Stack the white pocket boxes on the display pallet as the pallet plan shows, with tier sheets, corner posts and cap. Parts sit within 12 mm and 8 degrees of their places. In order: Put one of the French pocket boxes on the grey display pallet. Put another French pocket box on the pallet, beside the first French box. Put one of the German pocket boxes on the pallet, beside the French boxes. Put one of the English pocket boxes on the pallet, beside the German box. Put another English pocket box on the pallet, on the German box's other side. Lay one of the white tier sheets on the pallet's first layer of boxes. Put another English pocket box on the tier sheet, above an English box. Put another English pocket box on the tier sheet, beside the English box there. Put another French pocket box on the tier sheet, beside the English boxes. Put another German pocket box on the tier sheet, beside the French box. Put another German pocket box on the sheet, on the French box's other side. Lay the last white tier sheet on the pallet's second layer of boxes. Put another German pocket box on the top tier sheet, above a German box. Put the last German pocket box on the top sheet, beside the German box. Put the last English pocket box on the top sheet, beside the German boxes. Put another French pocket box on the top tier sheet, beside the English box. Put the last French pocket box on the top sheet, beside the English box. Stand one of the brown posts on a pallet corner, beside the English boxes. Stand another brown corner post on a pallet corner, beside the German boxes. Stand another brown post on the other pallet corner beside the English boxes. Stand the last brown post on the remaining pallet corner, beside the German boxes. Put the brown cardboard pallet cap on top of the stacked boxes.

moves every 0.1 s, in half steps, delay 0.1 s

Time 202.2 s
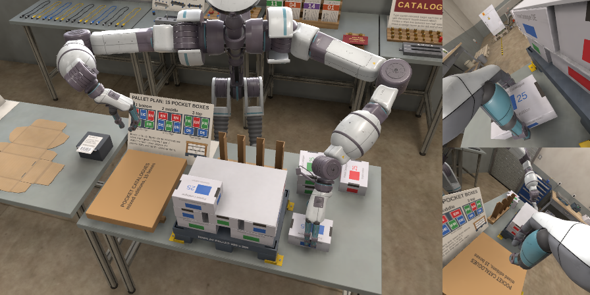C542 R396736553500600500599500484020t522538653i530578655m506578654e332701655 L570813480500600500526500597113t522511652i530378655m506377655e654711576

Lt499502500i500496500m500495500
Lt499502500i500495500m500494500
L500500502500498500500i500495499
L500502504500496500500t500501500
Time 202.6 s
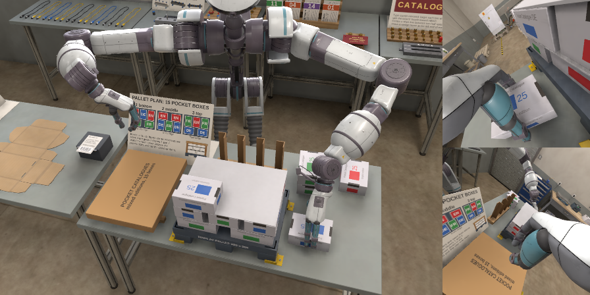C542 R396735553500600500599500484020t522538653i530578655m506578654e332701655 L570813480500600500526500597119t521513651i530372654m506371655e654711576

hold
hold
hold
Lt500491502m500502500
Lt500488502m500505500
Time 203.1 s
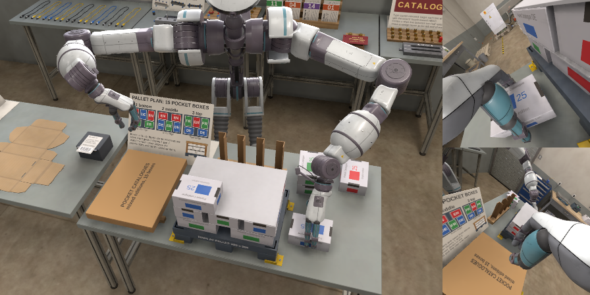C542 R396735553500600500599500484020t522538653i530578655m506578654e332701655 L570813480500600500524500597119t521514651i530370653m506370655e654711576

hold
Lt500499500m500504499
Lm500504499
Lt500491502i500505502m500501500
Lt500476502i499514504m500505501
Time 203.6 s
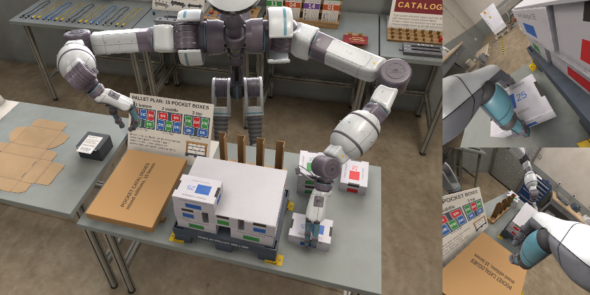C542 R396735553500600500599500484020t522538653i530578655m506578654e332701655 L570813480500600500524500597114t521507653i530369653m506375654e654711576

Lt501463501i499521505m500510501
Lt501461500i499522505m500512501
hold
hold
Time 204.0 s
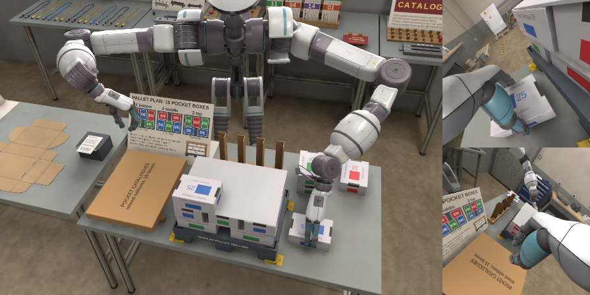C542 R396735553500600500599500484020t522538653i530578655m506578654e332701655 L570813480499600499524501597109t521503653i530372654m506376655e655712576

L500500500t501474502i500515504m500508501
L500500500t500493501i500504501m500502500e498492496
Lt500501500i500499500m500500499
L500500500m500499500
Lt500499500
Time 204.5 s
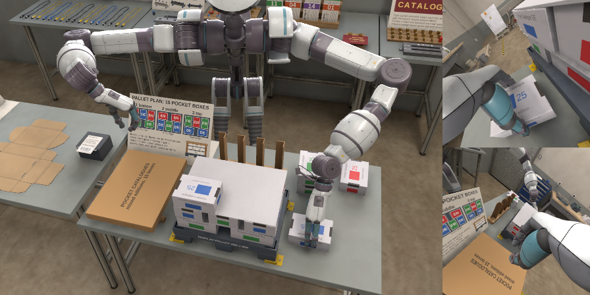C542 R396735553500600500599501484020t522538653i530578655m506578654e332701655 L570813480499600499524501597112t521505653i530371654m506375655e654711576

Lt500499501m500499501
Lt500501501m500497500
Lt501507499i500499500m500496500
L500502498500498500500t501508498
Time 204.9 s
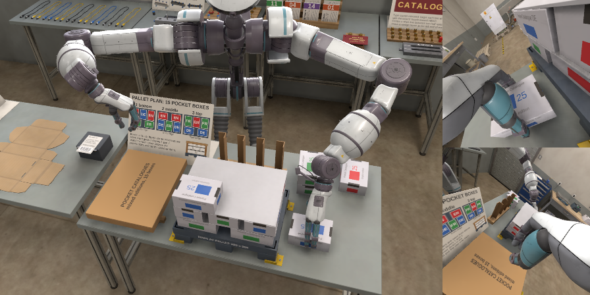C542 R396735553500600500599500484020t522538653i530578655m506578654e332701655 L570813480499600499524501597116t521507653i530371654m506373655e654711576

L498502494500496500500
L498502494t500502499
hold
hold
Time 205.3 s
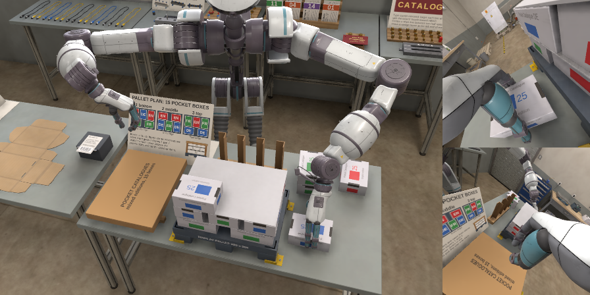C542 R396735553499600500599501484020t522538653i530578655m506578654e332701655 L570813479500600500522500598119t522514652i530370653m506370655e654711575

hold
Lt500497501i500503501
Lt500490502i500507501m500504499
Lt500489501i500508501m500505499
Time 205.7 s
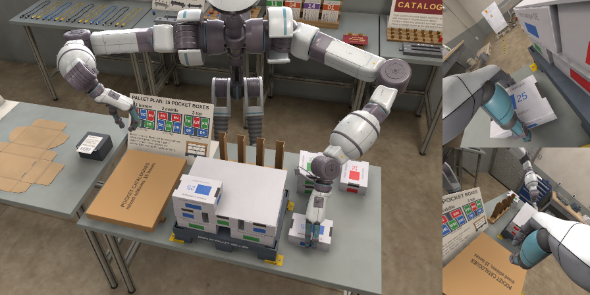C542 R396735553500600500599500484020t522538653i530578655m506578654e332701655 L570813479500600500522500598119t522512652i530372654m506370655e654711575

Lt500497501i500506500
Li500500501m500505500
Li500499500m500506500
Lm500506500
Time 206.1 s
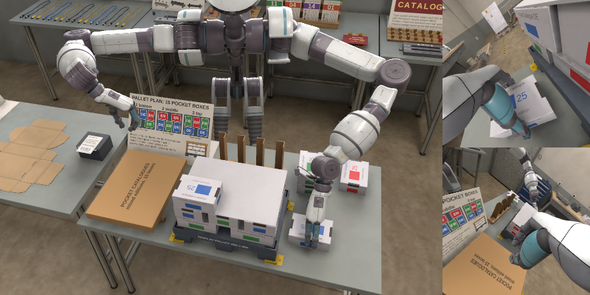C542 R396735553500600500599500484020t522538653i530578655m506578654e332701655 L570813479500600500522501598113t522510653i530376655m506376654e654711575

Lt500489502i500506501m500502500
Lt500475504i500514503m500506501
Lt501462503i499521503m500511501
Lt501462502i499522502m500513500
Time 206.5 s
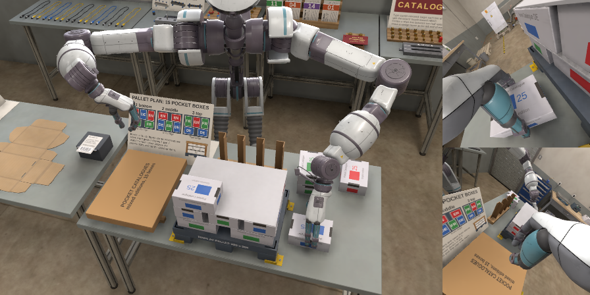C542 R396735553500600500599500484020t522538653i530578655m506578654e332701654 L570813479500600500522500597109t522507654i530378655m506377654e654711575

Li499523502m500514500
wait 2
L500496498
L498476498
L498450498
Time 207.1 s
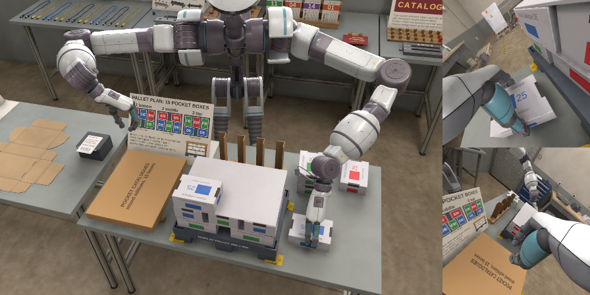C542 R396735553500600500599500484020t522538653i530578655m506578654e332701655 L570813479500600499522501597107t522505654i530379655m505377654e654711575

L494408498e511458509
L494374500e513448513
L490354499e513444515
L488352499e511440513
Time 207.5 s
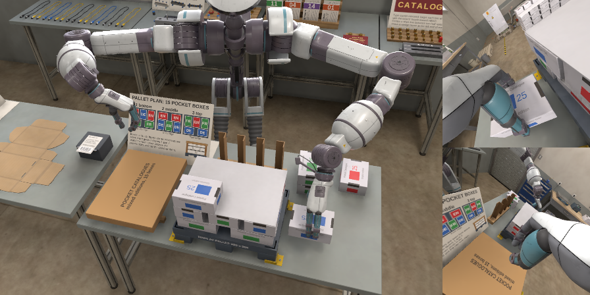C542 R396735552500600500599500484020t522538653i530578655m506578654e332701654 L569795479500600499522501598107t522505654i530379655m505377654e656705577

L488358499e505448508
L482360497e502450504
L466370496e491452489
L446396496e480460473
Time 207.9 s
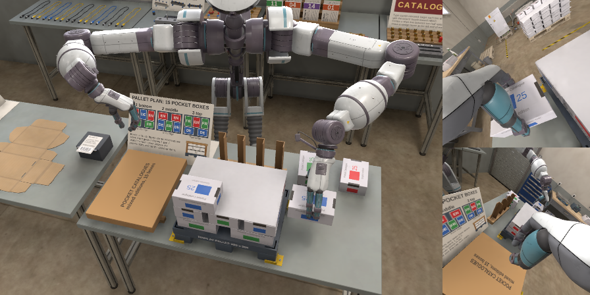C542 R396735552500600500599500484020t522538653i530578655m506578654e332700655 L567770479499600499522501598107t522505654i530379655m505377654e658694580

L414426492e460468447
L387454488500498500500e441474426
L366478489e426482413
L362488488t500465502e412486408
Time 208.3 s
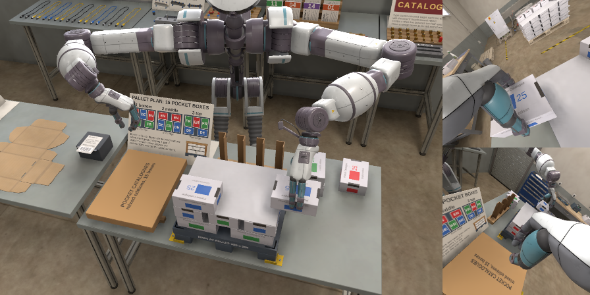C542 R396735553499600500599501484020t522538653i530578655m506578654e332701654 L548755477499600500521500598107t522505654i529379655m505377654e651687570

L366494489e410490414
L378504492e413496424
L406510494e430504443
L436520496e452508463
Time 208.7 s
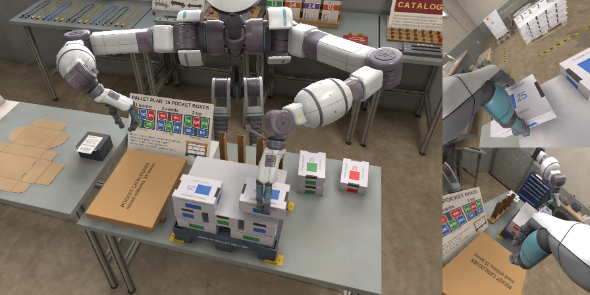C542 R396735552499600500599501484020t522538653i530578655m506578654e332701654 L522755475500600500521500598107t522505654i529379655m505377654e633686553

L470516500e477508482
L490502499e490502493
hold
L502496502
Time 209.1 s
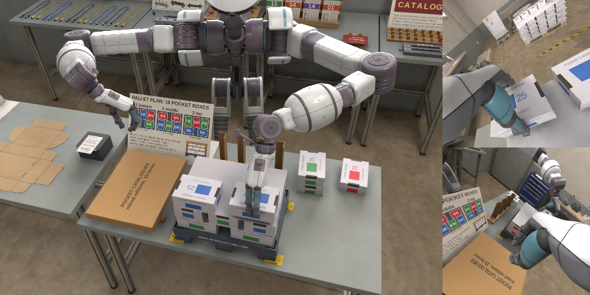C542 R396736552499600500599501484020t522538653i530578655m506578654e332701654 L516758474500600500521500598107t522505654i530379655m505377654e626687548

hold
hold
L500506502
L500516504498498498500
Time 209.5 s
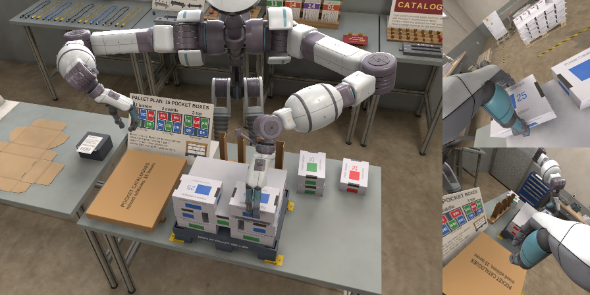C542 R396736552500600500599501484020t522538653i530578655m506578654e332701654 L516758474500600500521501598107t522505654i530379655m505377654e626687548

L502518504
L500510502t499465502
L500504500
hold
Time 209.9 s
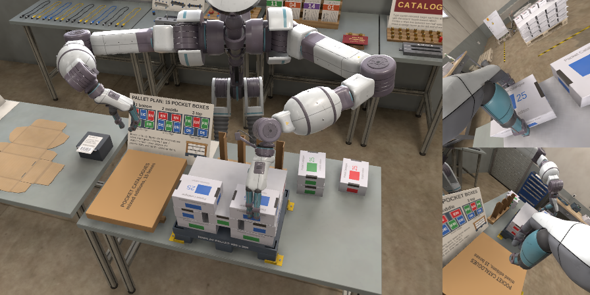C542 R396736552500600500599501484020t522538653i530578655m506578654e332701654 L516762475501600499520501598107t521505654i530379655m505377654e626689547

hold
L500500502t500483502i500511502m500507501
Lt501500500i500501500m500501500
Lt500501500i500499500m500499500
hold
Lt500500501i500500501m500499500
Li500500501
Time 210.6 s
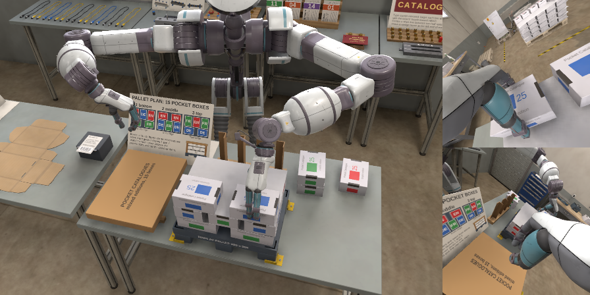C542 R396736553500600500599500484020t522538653i530578655m506578654e332701654 L516762475501600499520501598112t521508653i529376654m505375654e626689547

L502500500t500503499i500498500m500495500
Lt501505499i500497499m500494500
L502488500500502500500t501506498i500497499
L502464502t501503499m501499500e502476504
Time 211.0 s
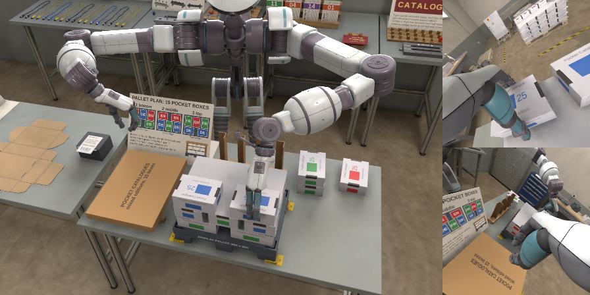C542 R396736553500600500599500484020t522538653i530578655m506578654e332701654 L516762475500600499521501598119t521512652i530371654m505369654e626689547

L515444511500506500500t500501500e523464520
L534436524500514500500
L565452543500526500500i500501500
L592472558500538500500
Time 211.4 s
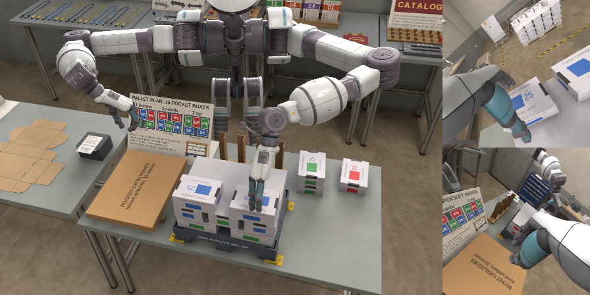C542 R395736553500600500599500484020t522538653i530578655m506578654e332701654 L520752478501600498528501596119t521514652i530370653m506369654e630684551

L611492570502544500500e615508612
L617500576502548502500e610512624
L615506576502548502500e599520627
L613522576502548500500e587528626
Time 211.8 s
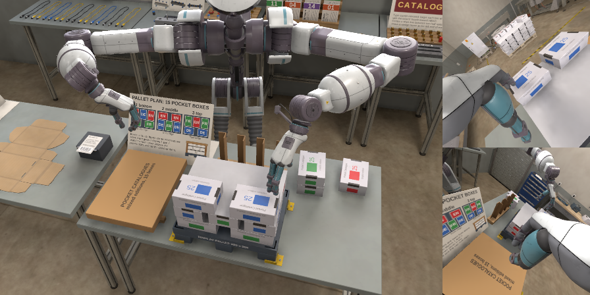C542 R396735553500600500599500484020t522538653i530578655m506578654e332701655 L542750492500600498556502583119t521514652i530371653m506369654e652685572

L611534574504546500500
L609548570504544500500
L607558570504544500500
L607560570502544498500
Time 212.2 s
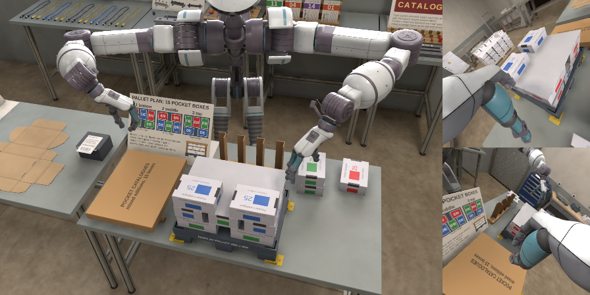C542 R396735553500600500599500483020t522538653i530578655m506578654e332701655 L561756506500600498577501564119t521514652i530371653m506369654e667692597

L607560570502544498500
L605560571504544498500
L605562571504544500500
L605560569504544500500
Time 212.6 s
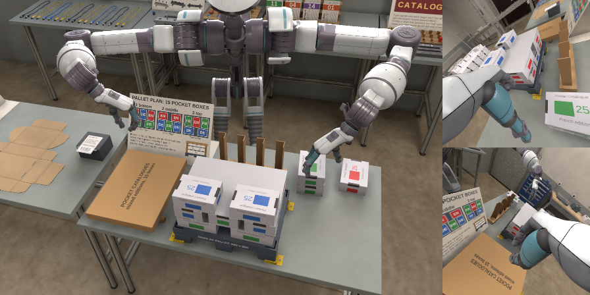C542 R396735553500600500599500484020t522538653i530578655m506578654e332701655 L585769522500600498594501533119t521514652i530371653m506369654e674698616

L607560570502542498500
L605560569502544498500
L605562571504544498500
L605564569504544496500
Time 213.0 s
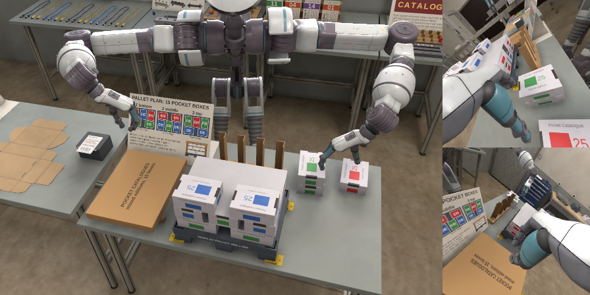C542 R396735553500600500599500484020t522538653i530578655m506578654e332701654 L606781536499600498600501503119t521514652i530371653m506369654e677700630

L600570565502540496500
L588580560502536498500
L569578549504530498500
L546568531504520496500
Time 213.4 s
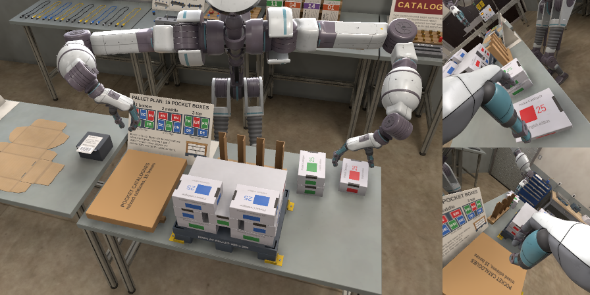C542 R396735553500600500599500484020t522538653i530578655m506578654e332701654 L625796549499600499597501476119t521514652i530371653m506369654e677700637

L523544514502510496500
L510522507
hold
hold
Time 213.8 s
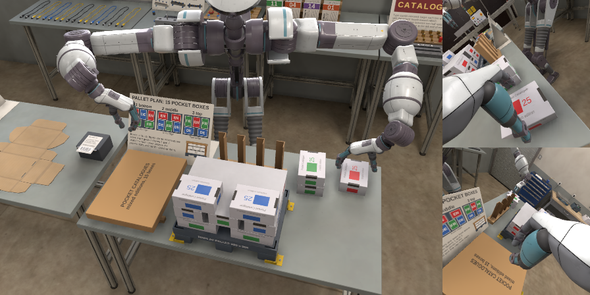C542 R396736552500600500599501484020t522538653i530578655m506578654e332701654 L630803552500600500595500470119t521514652i530371653m506369654e677701635

L500500500
hold
hold
hold
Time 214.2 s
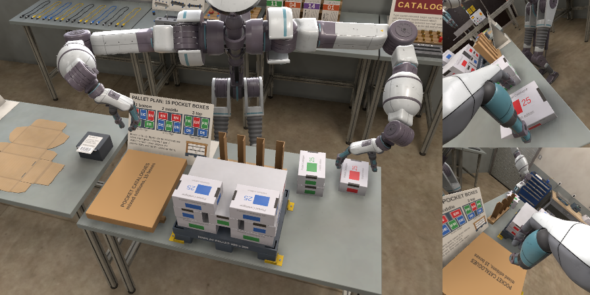C542 R396735553500600500599501484020t522538653i530578655m506578654e332701654 L630803552500600500595500470119t521514652i530371653m506369654e677701635

L496514498500498500500
L492530495500494502500
L494540496500494502500
L498540498
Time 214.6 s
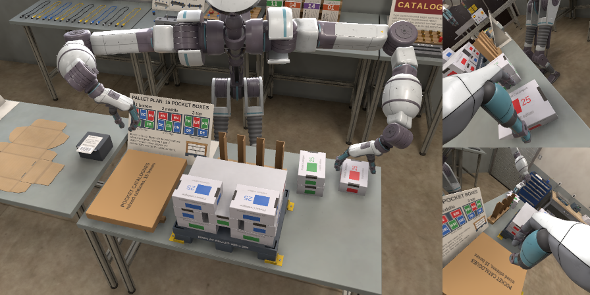C542 R396735553500600500599500484020t522538653i530578655m506578654e332701654 L629807551499600500596501472119t521514652i530371653m506369654e677701634

L498534500
L498524500
L500512500
hold
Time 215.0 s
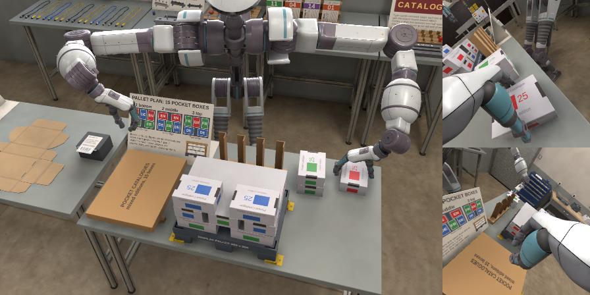C542 R396735553499600500599501484020t522538653i530578655m506578654e332701654 L629813551499600500596501473119t521514652i530371653m506369654e677703631

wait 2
L500500500500498500500t500497501i500508501m500504500
Lt500495501i500509501m500506500
Lt500501500i500507501
Lt500502499i500506500m500505500
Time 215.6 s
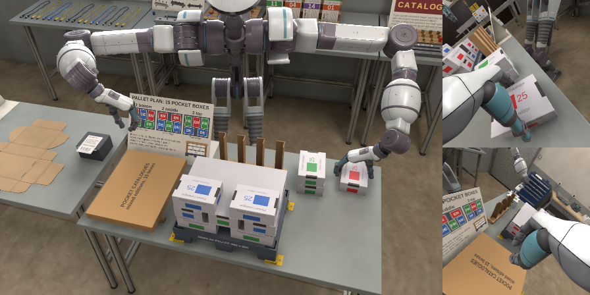C542 R396735553500600500599500484020t522538653i530578655m506578654e332701654 L629813551499600500596501473116t521512652i530378654m506373654e677703631

Li500501500m500505500
Lm500505500
Lm500505500
Lt500488503i500505501m500502500
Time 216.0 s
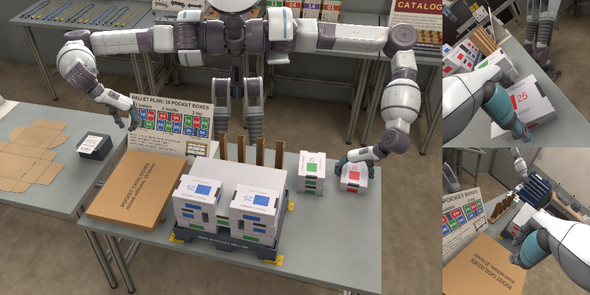C542 R396735553500600500599500484020t522538653i530578655m506578654e332701654 L628814551499600500596501473115t521514651i530379654m506379654e677703631

Lt500475505i500514502m500506501
Lt501463504i500522502m500511501
Lt501461503i500526501m500514500
hold
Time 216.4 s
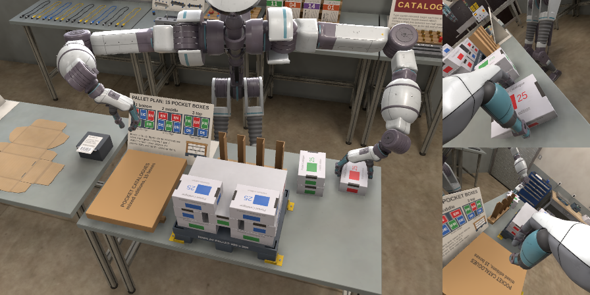C542 R396735553500600500599501484020t522538653i530578655m506578654e332701654 L629813551499600500596501473107t521507653i530381655m506379655e677703631

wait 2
L496478500
L490450499
L476412492
L461382489
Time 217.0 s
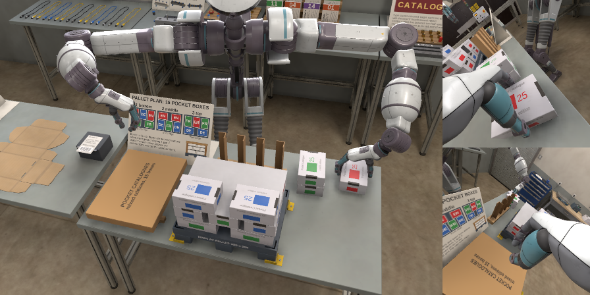C542 R396736552499600500599501484020t522538653i530578655m506578654e332701654 L628811551499600500596501473106t522507653i530381655m506379655e677702633

L445370486
L433374483
L417390478
L402404473
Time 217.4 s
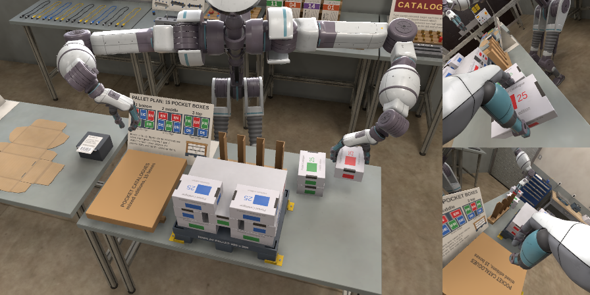C542 R396735553500600500599501484020t522538653i530578655m506578654e332701654 L618786548500600500596500473106t522507653i530381655m506379655e677699636

L390418470
L384426470
L380430470500498502500e489494423
L380432470
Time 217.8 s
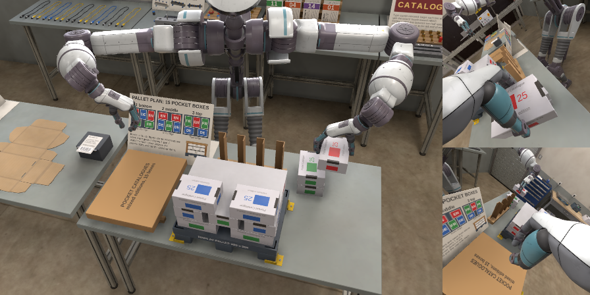C542 R396735552499600500599501484020t522538653i530578655m506578654e332701654 L597769543500600500596500473106t522507653i530381655m506379655e676700626

L376432467
L372438469
L372450469e465488397
L370460467500500504500e457484393
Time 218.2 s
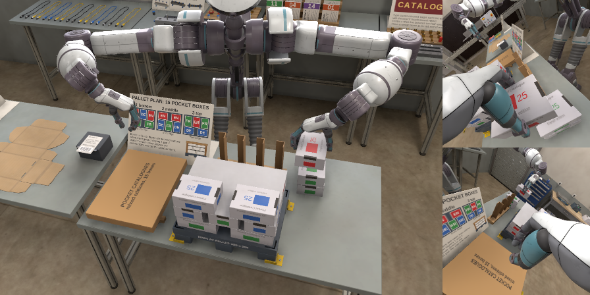C542 R396735553499600500599501484020t522538653i530578655m506578654e332701654 L572757537501600500597500474106t522507653i530381655m506379655e671698607

L368468467e449484390
L368472467e441488390
L366470467e431484389
L366472467t501464502i499526501m500514500e423484390
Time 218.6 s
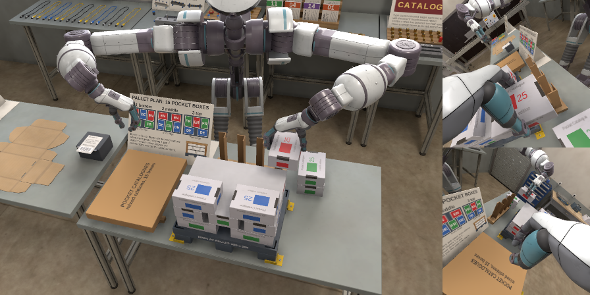C542 R396735552499600500599501484020t522538653i530578655m506578654e332701654 L546750530500600501597500474106t522507653i530381655m506379655e661695584

L368472465e417480396
L370472467498498502500e411482402
L376478467e414480414
L390494472e419490426
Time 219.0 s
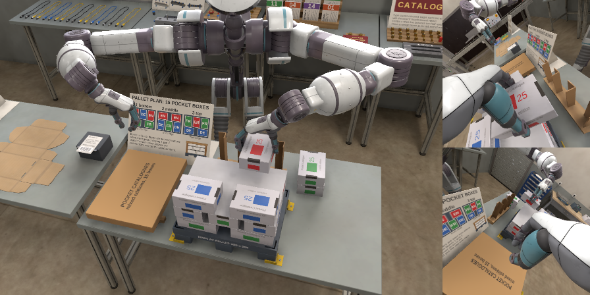C542 R396735552499600500599501484020t522538653i530578655m506578654e332701654 L519745523500600501597500474106t522506653i530381655m506379655e643691562

L417520478e439506448
L449550486e460522467
L478564492e483528485
L494556496e496526496
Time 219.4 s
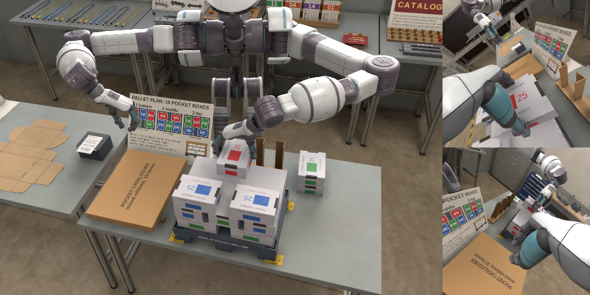C542 R395736553499600500599501484020t522538653i530578655m506578654e332701654 L501749519500600500597500475106t522506653i530381655m506379655e629692550

L502536498e500518500
L502510500e502506502
L502498500e502500502
Le504500502
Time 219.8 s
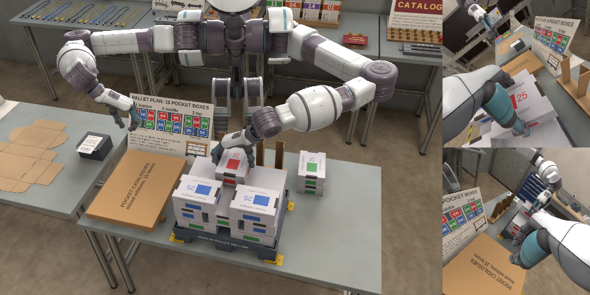C542 R396735552499600500599501484020t522538653i530578655m506578654e332701654 L500757519499600500597501475106t522506653i530381655m506379655e629696549

hold
hold
L503508488t500466502i499527501
L504518478498498500500
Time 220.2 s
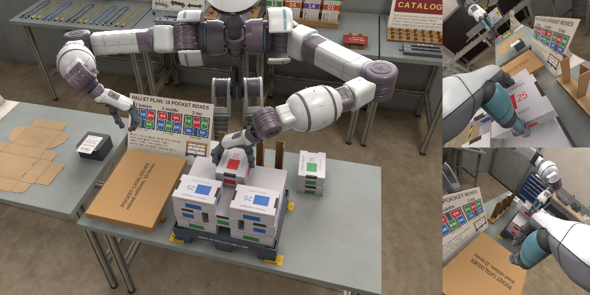C542 R396736552500600500599500484020t522538653i530578655m506578654e332701654 L500758519499600500597501475106t522506653i530381655m506379655e629696549

L503524480
L503516488
hold
L500498502
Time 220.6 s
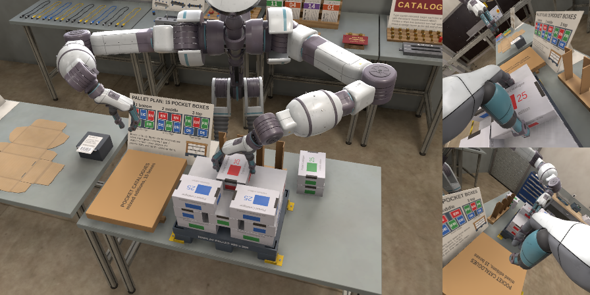C542 R396736552500600500599501484020t522538653i530578655m506578654e332701654 L501762515499600499597501476106t522506653i529381655m506379655e628699549

hold
hold
L500502500t500474503i500520502m500511500
L500500500t500491502i500507501m500504500e500494500
Lt500501500i500499500m500499500
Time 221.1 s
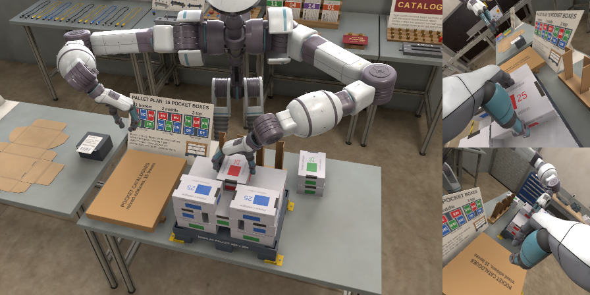C542 R396735553500600500599501484020t522538653i530578655m506578654e332701654 L501762515499600499597501476107t521507653i529381655m506379655e628699549

hold
Lt500499500m500499500
Lt500499500i500499500m500499500
Lt500501500i500498500m500497500
Lt500505499i500493500m500493500
L502484502t500505499i500493499
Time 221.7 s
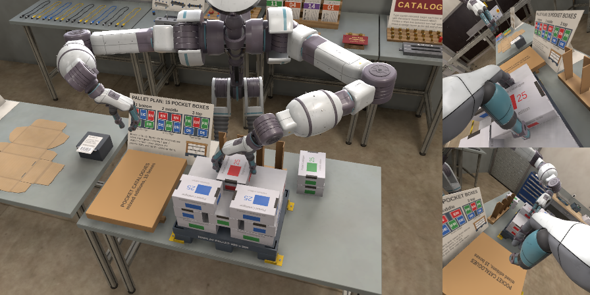C542 R396736553500600500599501484020t522538653i530578655m506578654e332701654 L501762515499600499597501476113t521510653i529378654m506376655e628698549

L504462502i500495499
L520442507t501500500
L541438517t500499500e536470529
L572452531e565478553
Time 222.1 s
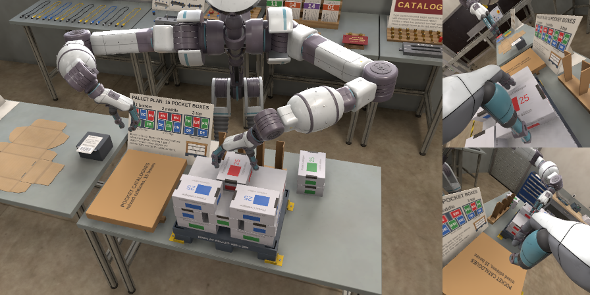C542 R396736552500600500599500484020t522538653i530578655m506578654e332701654 L502756516499600499597501476119t521515652i530370653m506370655e630696550

L599476545e583492574
L619494552e594502593
L625498555e595504605
L625508555502498498500e589510610
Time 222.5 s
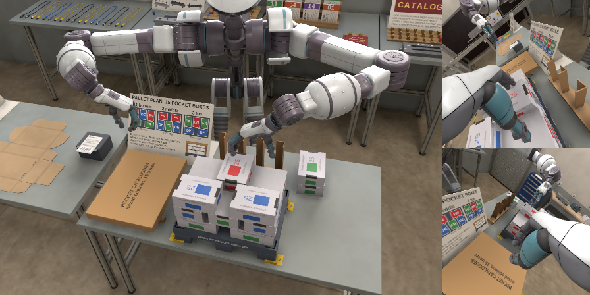C542 R396735553500600500599500484020t522538653i530578655m506578654e332701654 L520750524499600498597501476119t521514652i530370653m506370655e645693564

L623518555e580516614
L623530555e574516619
L621540554e562516619
L621548552504498498500
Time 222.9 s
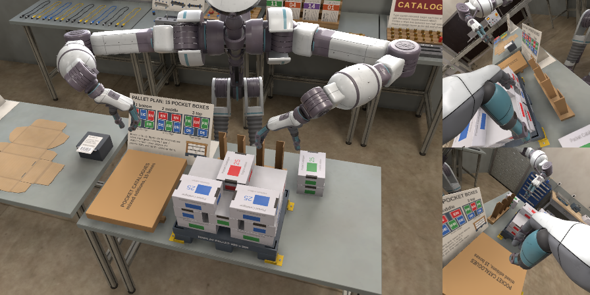C542 R396736553500600500599500483020t522538653i530578655m506578654e332701655 L545753535499600498597501477119t521514651i530370653m506370655e663696588

L619550552
L613562550502498496500
L603574547
L582594538
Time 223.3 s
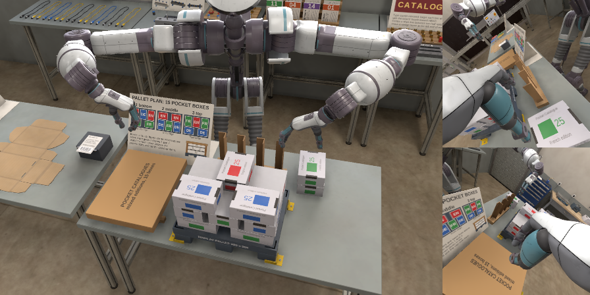C542 R396735553500600500599500484020t522538653i530578655m506578654e332701655 L569763545499600499598501478119t521514651i530370653m506370655e673699613

L558610524
L535602514
L520578507
L508544503
